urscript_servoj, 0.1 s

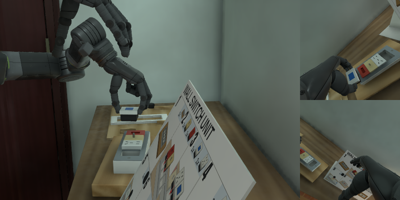R joints 134 45 -76 111 -87 102 -114, 435 -163 333, 0 0 -100, 100 0 0, 96, tips 15 -12 123, 21 106 124, 4 106 125, -13 107 122, -28 104 102. L joints 86 46 -58 121 61 -94 56, 493 157 131, 0 -1 -100, -99 16 0, 42, tips 15 -17 124, 23 -74 126, 7 -74 125, -10 -42 56, -22 -42 51. Torso joints 180. Base. Camera 507 -849 422, 4 97 -26, 100 -5 -3
servoj([2.3399, 0.7822, -1.3226, 1.9349, -1.5218, 1.7866, -1.9883]) # right
rq_move(0) # right
set_thumb([0.015, -0.012, 0.123]) # right
set_index([0.021, 0.106, 0.124]) # right
set_middle([0.004, 0.106, 0.125]) # right
set_ring([-0.013, 0.107, 0.122]) # right
set_little([-0.028, 0.104, 0.102]) # right
servoj([1.4948, 0.8097, -1.0062, 2.1196, 1.0588, -1.6437, 0.9768]) # left
rq_move(143) # left
set_thumb([0.015, -0.017, 0.124]) # left
set_index([0.023, -0.074, 0.126]) # left
set_middle([0.007, -0.074, 0.125]) # left
set_ring([-0.010, -0.042, 0.056]) # left
set_little([-0.022, -0.042, 0.051]) # left
set_torso([0.180])
set_base([0.000, 0.000, 0.0000])

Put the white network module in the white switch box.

servoj([1.5366, 0.6327, -1.0532, 2.0780, 1.0014, -1.7304, 1.0897]) # left
rq_move(183) # left
set_thumb([0.016, -0.032, 0.122]) # left
set_index([0.023, -0.066, 0.124]) # left
set_middle([0.006, -0.066, 0.123]) # left
set_ring([-0.011, -0.043, 0.056]) # left
set_little([-0.021, -0.042, 0.051]) # left
set_base([0.000, 0.000, 0.0003])
